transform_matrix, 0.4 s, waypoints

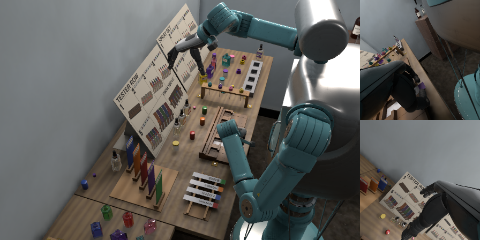R 482 14 379, 0 0 -100, 100 0 0, 96, tips 15 -12 123, 21 106 124, 4 106 125. L 261 -34 12, -15 -1 -99, -2 100 -1, 11, tips 17 -28 106, 17 -66 107, 7 -43 75. Base. Camera 148 934 1030, 27 -69 -67, -93 -36 0
right matrix: 0.000 1.000 0.000 0.482 1.000 0.000 0.000 0.014 0.000 0.000 -1.000 0.379; gripper: 0.096; thumb: 0.015 -0.012 0.123; index: 0.021 0.106 0.124; middle: 0.004 0.106 0.125
left matrix: -0.989 -0.023 -0.148 0.261 -0.022 1.000 -0.014 -0.034 0.149 -0.011 -0.989 0.012; gripper: 0.011; thumb: 0.017 -0.028 0.106; index: 0.017 -0.066 0.107; middle: 0.007 -0.043 0.075
base: 0.000 0.000 0.000

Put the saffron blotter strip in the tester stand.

left matrix: -0.992 -0.024 -0.122 0.266 -0.022 1.000 -0.016 0.007 0.122 -0.013 -0.992 0.065
